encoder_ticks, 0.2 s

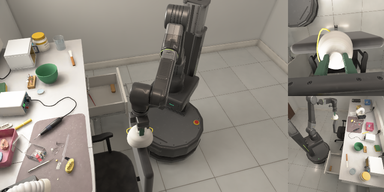R joints -16 33 71 0 76 61, 588 81 889, 0 0 -100, 71 71 0, 34. Torso joints 280. Camera 1064 375 1689, -60 -35 -72, -51 86 1
1868,2422,2857,2046,2912,2739,34,280

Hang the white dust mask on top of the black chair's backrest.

1868,2425,2861,2046,2906,2739,33,280
